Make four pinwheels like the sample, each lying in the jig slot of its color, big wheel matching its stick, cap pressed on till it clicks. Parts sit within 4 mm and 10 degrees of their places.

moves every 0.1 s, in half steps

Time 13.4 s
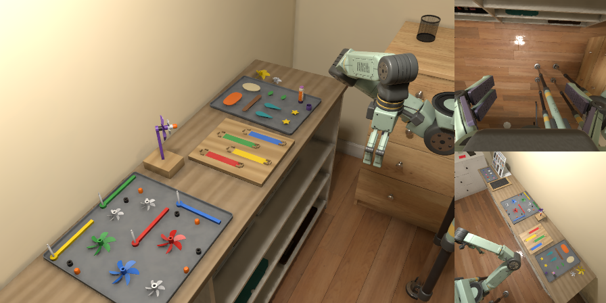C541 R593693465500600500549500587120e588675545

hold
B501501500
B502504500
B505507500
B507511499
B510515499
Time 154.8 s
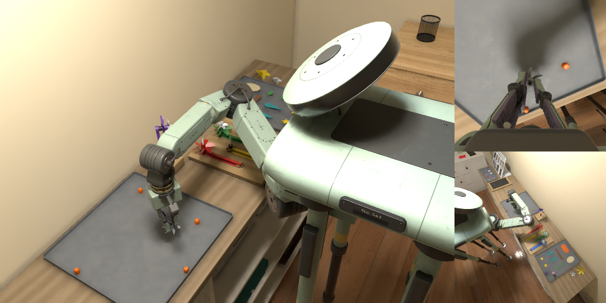C541 R447743455500600500589501546013e498688527

R523486608
R521486607
R521486607
R522486609e596500516
R523486608e595480505
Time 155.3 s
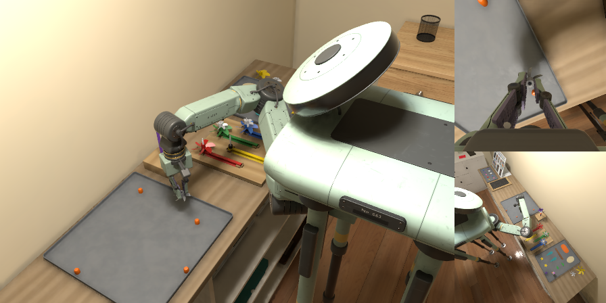C541 R453739484500600500589500546013e524693535

R523484612e587494503
R521484611e574506502
R521486611e572484492
R523484608e565478488
R523484606e550496492
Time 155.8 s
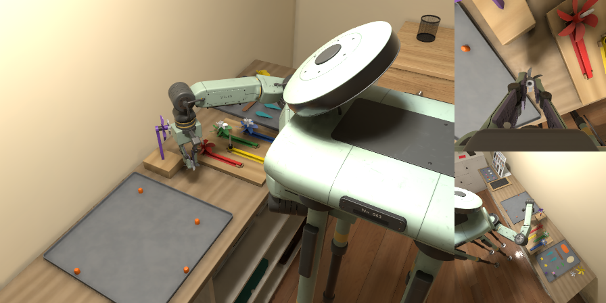C541 R459734514500600500589500546013e545690534

R522486609e540504494
R522488609e536482488
R522490609e530478488
R520492604e519492493
R516502585
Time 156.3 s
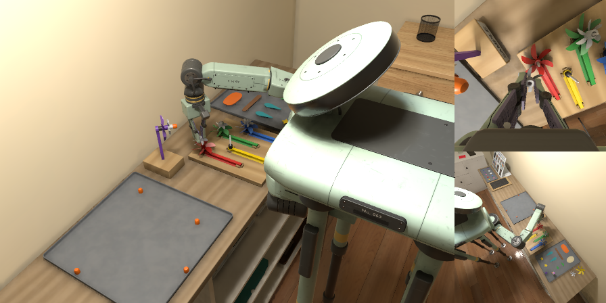C541 R465732542500600499589500546013e553689532

R511510561
R505508531
hold
hold
hold
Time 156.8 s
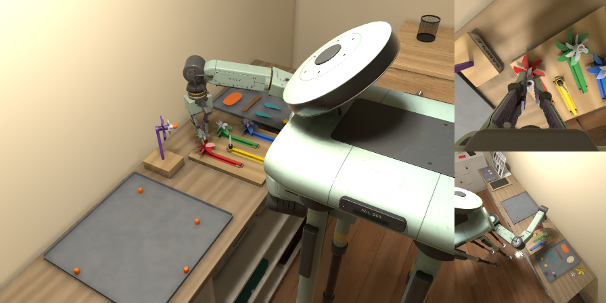C541 R467733548500600500589500546013e554690532

R498512499
R498524499
R498532499
R500532500
R500528500
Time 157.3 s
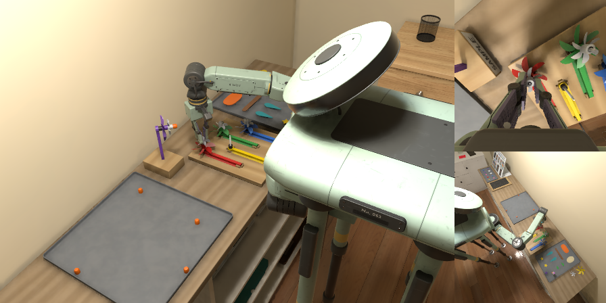C541 R466740548500600500589500546013e554693533

R500520500
R500512500
R500504500
hold
hold
R500500500500500500515
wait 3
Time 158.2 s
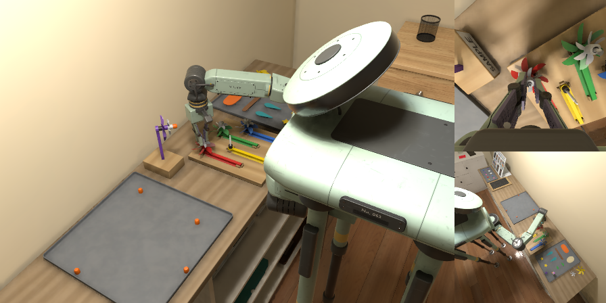C541 R466742548500600500589500546013e555694533

hold
hold
hold
hold
hold
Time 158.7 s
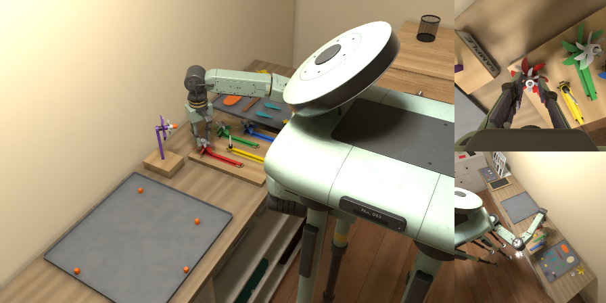C541 R466742548500600500589500546028e555694533

hold
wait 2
R499478497
R501456489
R499462455
R500484420
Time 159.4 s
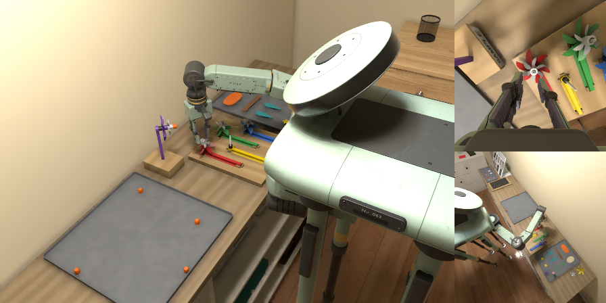C541 R466735541500600500589500546028e554691532

R496502401
R492512399
R474518404
R452520414
R431522430
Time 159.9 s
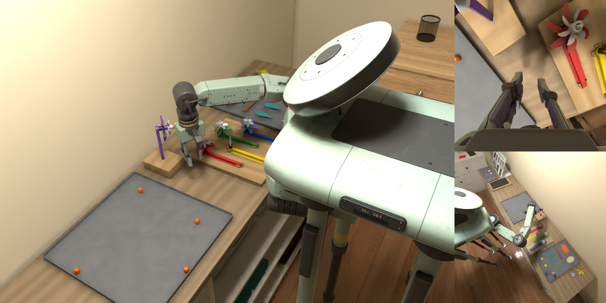C541 R460738518500600501589500546028e549689533

R417520446
R407518459
R402516468
R401516476
R401516480
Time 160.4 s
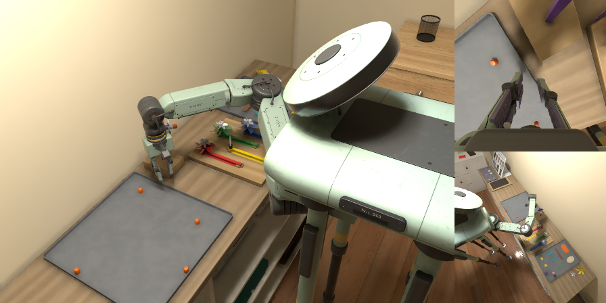C541 R433744507501600500589499546028e521688534

R398520481499500502500
R405522482
R424526487
R451524492
R477514498
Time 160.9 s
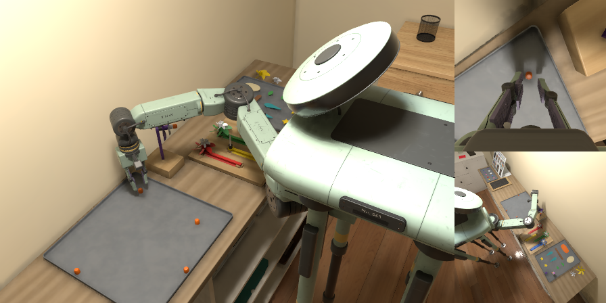C541 R413750503501600500589499546028e500692529

R493506501
hold
hold
R502516501
R502530501
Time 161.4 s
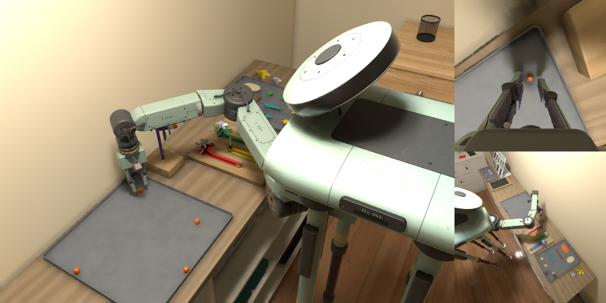C541 R413752503500600500589500546028e500693529

R500536500
R500530500
R501518498
hold
hold
R500500500500500500472
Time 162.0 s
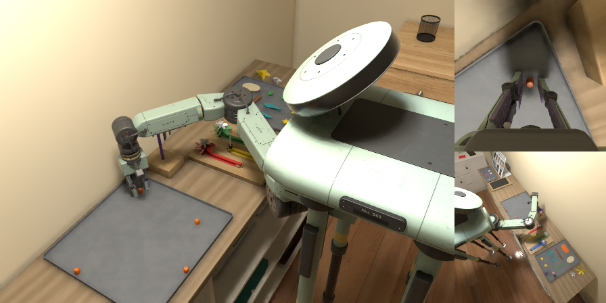C541 R413757503500600500589500546028e500696530

hold
hold
hold
hold
hold
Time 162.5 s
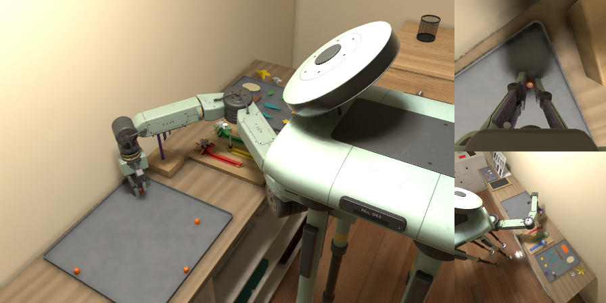C541 R413757503500600500589500546014e500696530

hold
hold
hold
hold
R504476502
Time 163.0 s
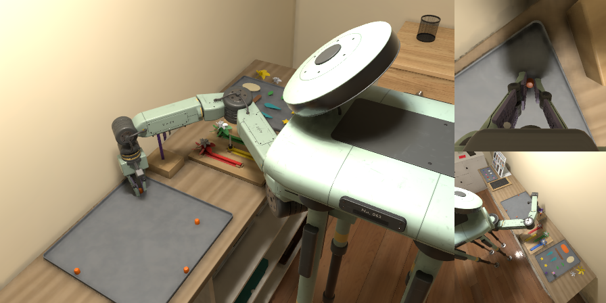C541 R413757503500600500589500546013e500696530

R512450503
R534436507
R561438511
R583450517e582466514
R595464518
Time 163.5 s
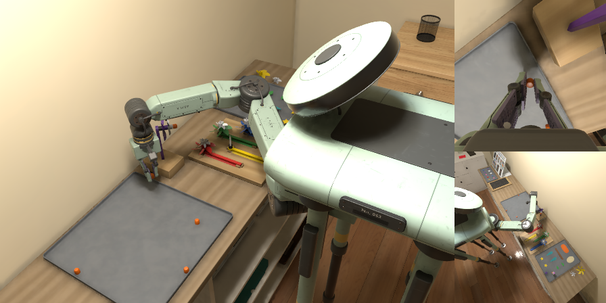C541 R428742506499600500589501546013e512688532

R599480520
R601488521
R600492527
R599494533
R595494542
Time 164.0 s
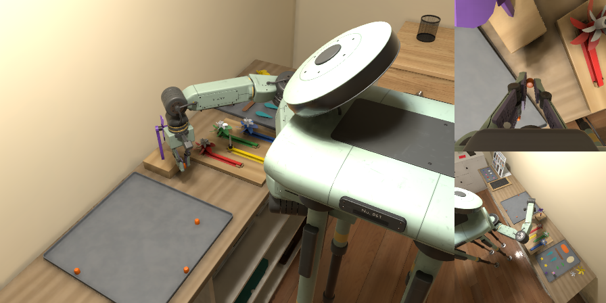C541 R455739513499600500589501546013e540687534

R589492550
R585492559
R580492566
R574492574
R567492578
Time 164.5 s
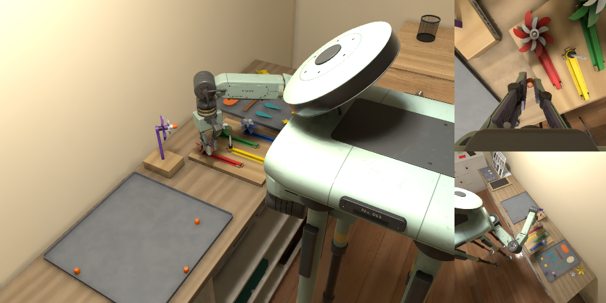C541 R476736530499600500589501546013e564692530

R565492583e554504479
R560492583e549476470
R558490584e537474473
R557488586e528492482
R555492585e522506490
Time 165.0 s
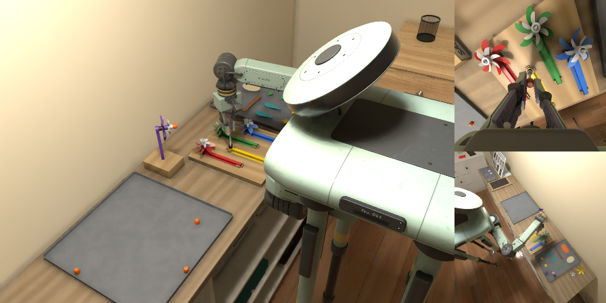C541 R493734553500600499589500546013e575690524

R556494588
R556496588
R552500582
R542508566
R528512544
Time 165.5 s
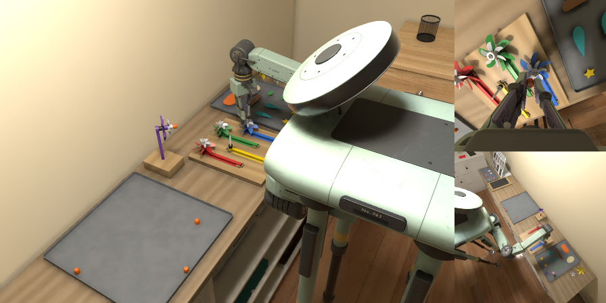C541 R506734574500600499589500546013e578693523

R514510522
R504504506
hold
hold
R498508499
R498516499
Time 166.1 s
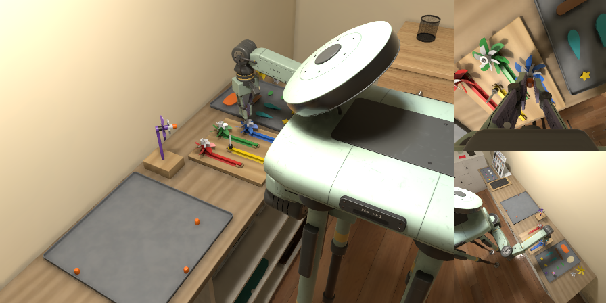C541 R507735576500600500589500546013e578694523

R500518500
R500516500
R500514500
R500514500
R500510500
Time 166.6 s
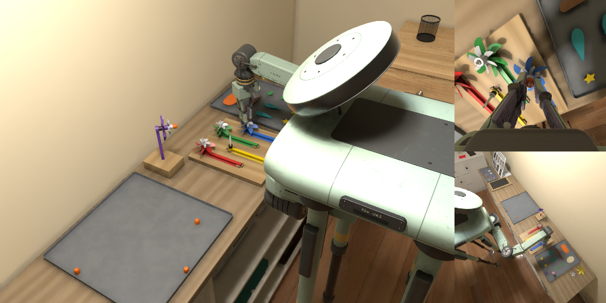C541 R507739576500600500589500546013e579696524

hold
hold
R500506500500500500515
R500502500
hold
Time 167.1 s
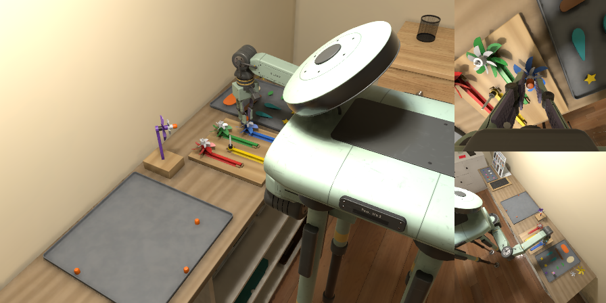C541 R507740576500600500589500546024e579696523

hold
hold
hold
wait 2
R500474500500506500500
R495450496500510500500
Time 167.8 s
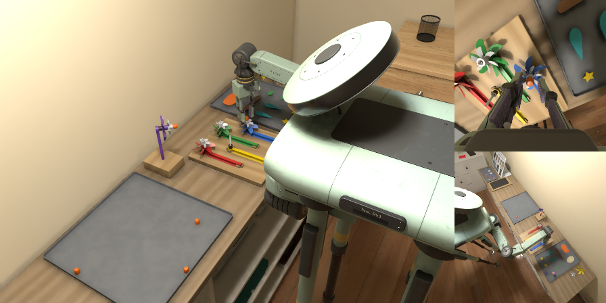C541 R507736576500600500590500544029e579695523

R478444472500514500500
R456454448500518500500
R440474430500520500500
R435498421498522499500
R433510420498520499500e478482505
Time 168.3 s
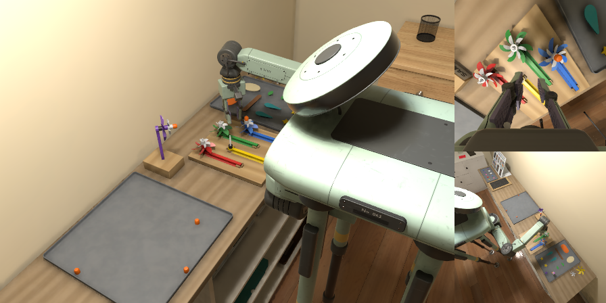C541 R493729559500600500596500527029e575687523

R433512420499520502500e473478505
R433510420499520502500e470482508
R432510420499520502500
R432512420497520501500
R432512418498520499500
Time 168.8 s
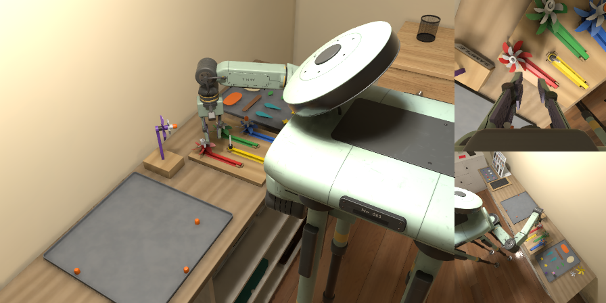C541 R475732537500600500600500509029e565682526

R432510418500520500500e441494519
R432510420499520502500e436508523
R432510420499520502500e432502519
R432510420499522502500e425506518
R432510418499522502500e418516519
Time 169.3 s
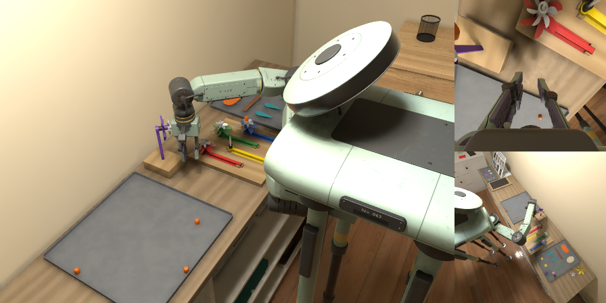C541 R458734517500600501600500491029e547681531

R433512422499520502500e418504510
R433512420499520502500e411494501
R432510418498520499500e404510502
R431510417499520502500e402512496
R433512420499520502500
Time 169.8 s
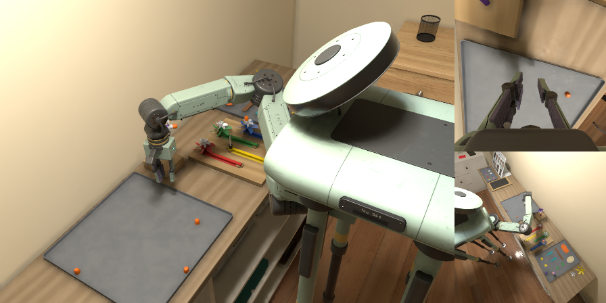C541 R438738493500600500595500470029e522683532

R433510420499520502500
R432508420499520502500e401516480
R433510422500520500500e401524476
R432512420500520500500
R432510418499520502500
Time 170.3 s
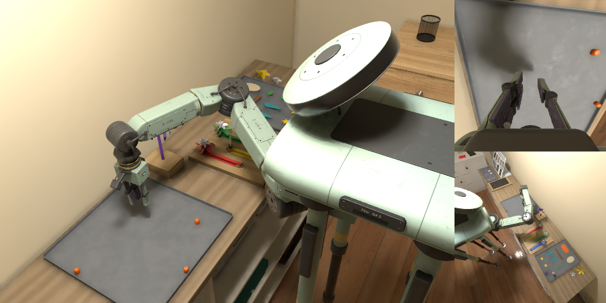C541 R419740471501600500588499453029e495684524

R432508418501520503500
R433510422501520503500
R433510422499520502500
R433510420499520502500
R432510420499520502500
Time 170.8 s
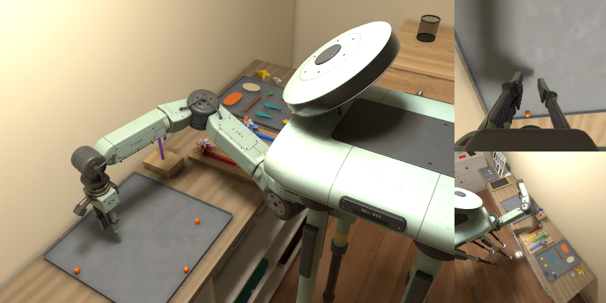C541 R401743449501600500577499437029e473684508

R430512419499520502500
R433512422501520503500
R433512420501520503500
R436514424499520502500
R453522445499516502500
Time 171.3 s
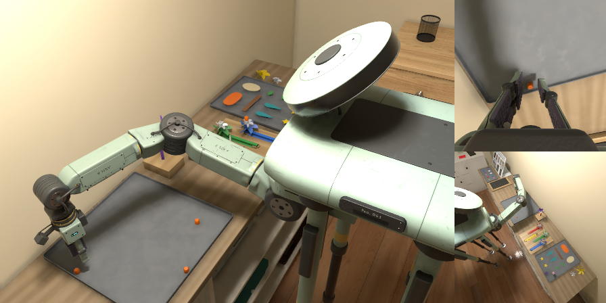C541 R384747428501600500564499423029e455688485

R469526468501510503500
R483518485501506503500
R495506496499502502500
hold
hold
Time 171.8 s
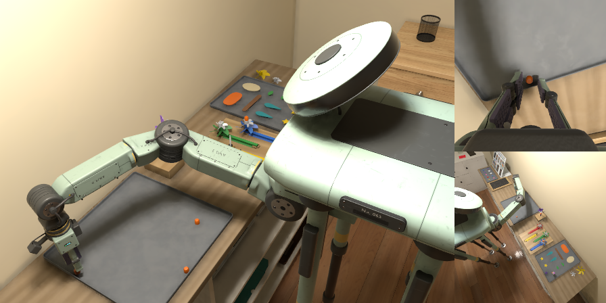C541 R381750425500600500561500421029e452690480

R499514502
R499530502
R499536502
R499532502
R499518502
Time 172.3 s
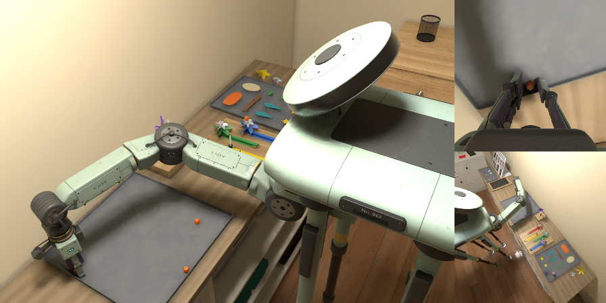C541 R381757425500600500561500421029e452693481

hold
hold
R500500500500500500472
hold
hold
hold
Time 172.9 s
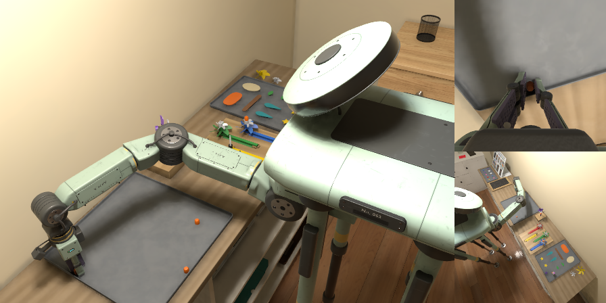C541 R380757425500600500561500421016e452694481

hold
hold
hold
hold
hold
hold
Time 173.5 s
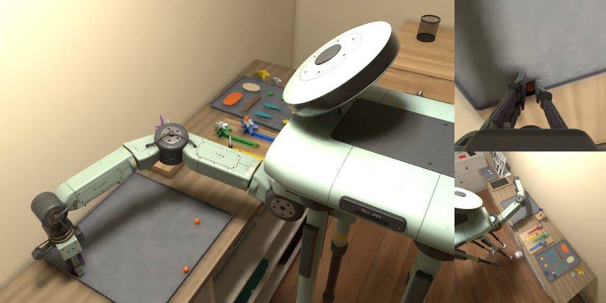C541 R380757425500600500561500421015e452694481

R509482509
R522464524
R541462550
R557470571
R567480580
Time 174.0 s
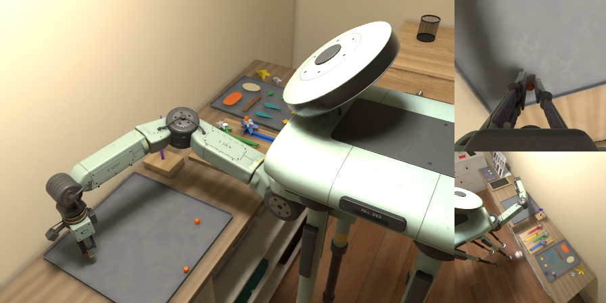C541 R390750437499600500561501421015e459688492

R570484581
R571486584
R568486582
R568490582e571516575
R569488583e576522573
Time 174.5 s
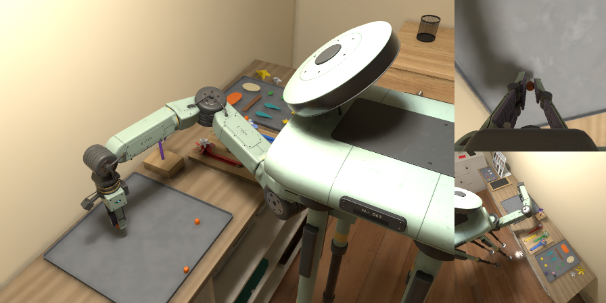C541 R409746459499600500561501421015e478685514

R568490582e581510562
R570490581
R571488584
R569488583
R569490583
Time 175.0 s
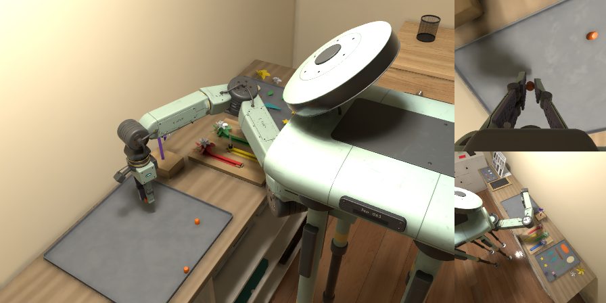C541 R428743482499600500561500421015e503686528

R567490580
R568488582
R569488583
R566490581
R562490584e590500505
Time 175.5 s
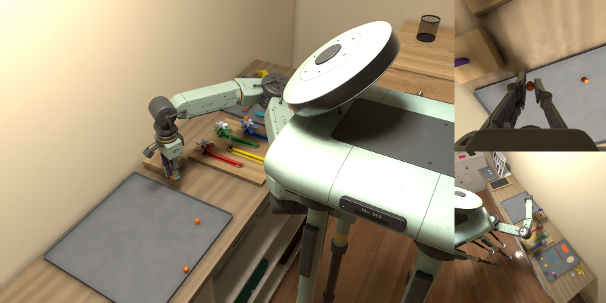C541 R446740504500600500561500421015e529688534

R561488586e587498499
R561488588500500500500e581504496
R557488591
R554490592
R552490593
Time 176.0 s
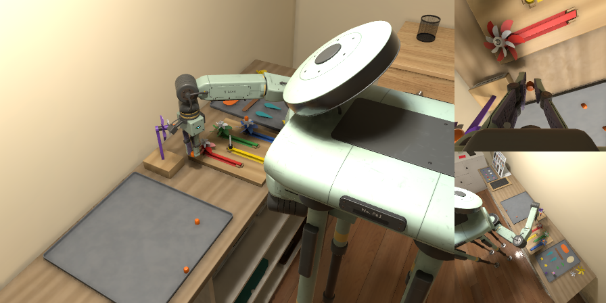C541 R462737528499600499561500421015e550690533

R549488594
R547488597
R547488599
R545490598
R541492596e517494492
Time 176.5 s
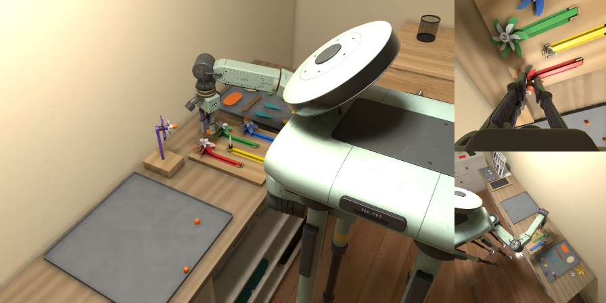C541 R475734554499600499561500421015e560692531

R543494597e510488493
R539498591
R531504572
R522512552
R510510527
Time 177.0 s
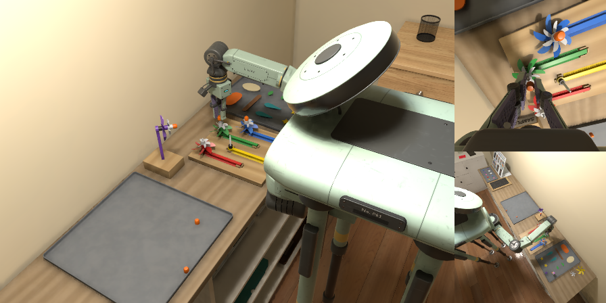C541 R484735574500600499561500421015e561692531

hold
hold
hold
R500506500
R497514501
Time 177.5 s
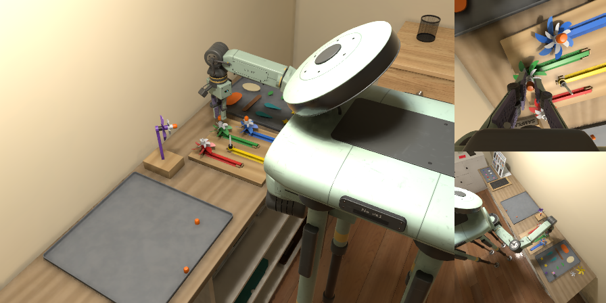C541 R483736574500600500561500421015e561693531

R497518501
R500516500
R500516500
R500514500
R500510500
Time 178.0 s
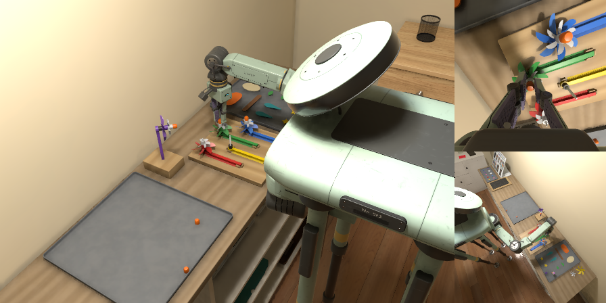C541 R483739574500600500561500421015e561695531

hold
hold
R500504500500500500515
R500502500500500500513
hold
hold
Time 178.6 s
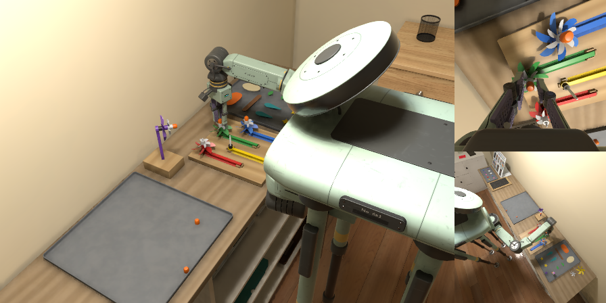C541 R483740574500600500561500421028e562695531

hold
hold
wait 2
R498474499500490500496
R497448492500480500500
R492444461500472500500
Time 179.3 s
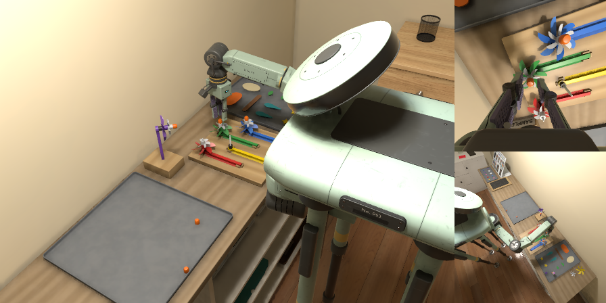C541 R483734574499600500567500426024e561692531

R487458428500466500500
R485482405500462500500e520476485
R485504396498460499500e521472483
R482514392498460499500e514484489
R481516390498460499500
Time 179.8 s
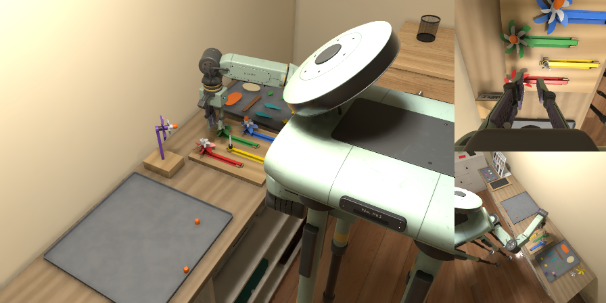C541 R479730549500600501588501453024e565686528

R481516390498460499500
R483516390498460499500
R482514392497462501500
R482514392497462501500
R480516391498460499500
